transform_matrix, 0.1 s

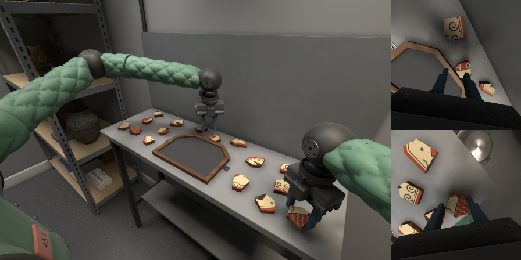R 575 -388 863, 0 0 -100, -54 -84 0, 54. L 761 18 884, 0 0 -100, 69 -73 0, 36. Base. Camera 186 -370 1286, 67 54 -51, 62 -79 -2
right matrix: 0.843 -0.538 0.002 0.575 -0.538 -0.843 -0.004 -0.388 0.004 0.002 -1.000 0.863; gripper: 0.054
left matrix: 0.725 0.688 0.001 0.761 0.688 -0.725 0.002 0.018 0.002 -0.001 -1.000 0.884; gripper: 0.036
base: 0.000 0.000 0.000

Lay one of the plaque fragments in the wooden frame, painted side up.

right matrix: 0.884 -0.468 0.001 0.572 -0.468 -0.884 -0.004 -0.385 0.002 0.003 -1.000 0.862; gripper: 0.044
left matrix: 0.885 0.465 0.000 0.765 0.465 -0.885 0.003 0.012 0.002 -0.003 -1.000 0.884; gripper: 0.067
